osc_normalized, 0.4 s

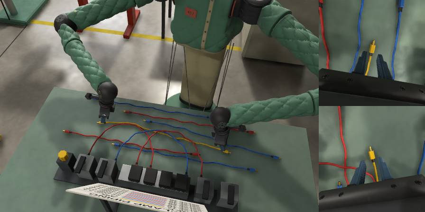R 716 -273 913, 11 -23 -97, -90 -43 0, 30. L 619 324 913, -1 26 -97, 100 4 0, 25. Base. Camera 1284 293 1991, -55 -25 -79, -41 91 0

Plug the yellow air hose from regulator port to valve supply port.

[0.025, -0.049, -0.200, 0.001, 0.003, 0.018, 0.52, -0.001, 0.053, -0.203, -0.001, -0.002, 0.010, 0.54, 0.000, 0.000, 0.000]
